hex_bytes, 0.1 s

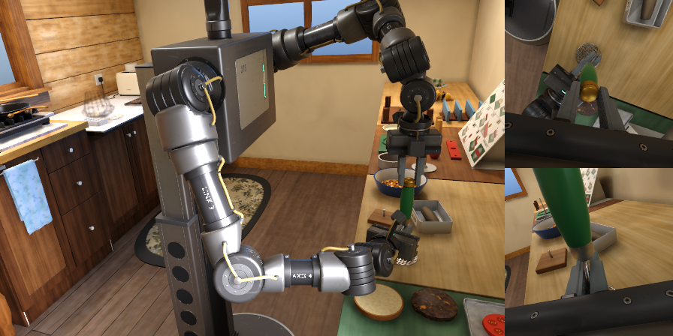R 358 556 843, 65 14 75, 76 0 -65, 5. L 347 409 829, 0 100 0, 99 0 -17, 26. Base. Camera 632, -3 39 92, 100 7 0

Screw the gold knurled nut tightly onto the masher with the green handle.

800800800800800800FFF7FF8008007FE816AD2DD3800800800
